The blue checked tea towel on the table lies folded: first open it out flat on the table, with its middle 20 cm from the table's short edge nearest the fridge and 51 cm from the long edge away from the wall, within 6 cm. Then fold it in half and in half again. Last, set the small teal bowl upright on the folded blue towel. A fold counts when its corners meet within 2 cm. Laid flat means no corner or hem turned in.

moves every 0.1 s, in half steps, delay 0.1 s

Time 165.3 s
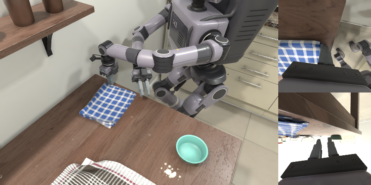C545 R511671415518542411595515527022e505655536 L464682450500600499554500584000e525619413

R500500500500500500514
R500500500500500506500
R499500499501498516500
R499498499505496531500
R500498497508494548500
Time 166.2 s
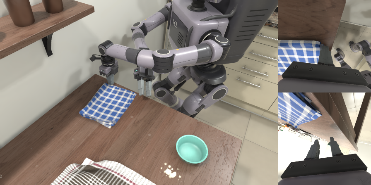C545 R511670414502552415577554534036e502647533 L464682450500600499554500584000e525619413

R497494497509492561500e499464482
R499492496508492559500
R497492497508494559500
R496492499509492558500e506470480
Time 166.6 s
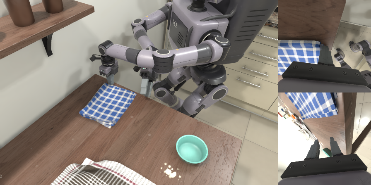C545 R511669414482554418544579542036e502640530 L464682450500600499554501584000e525619413

R491496506514490557500e503464483
R486500517519490554500e499458490
R479506530525488551500e493456501
R470508538531488551500e491450506
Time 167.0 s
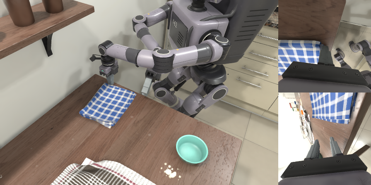C545 R509668415465551421505585552036e503632526 L464682450500600499554500584000e525619413

R466510542534488548500e494450503
R469510542534488548500e496452507
R467510544534488548500e499454504
R469510542532488547500e501460501
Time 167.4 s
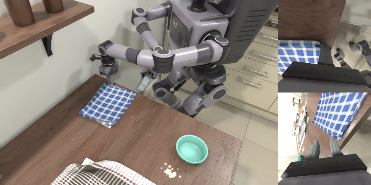C545 R502670424452552429469565569036e501622527 L464682450500600499554500584000e525619413

R466508542534488548500e506458497
R469508542534488548500e507464496
R470506541534488548500e510464493
R473506538529490544500e510470493
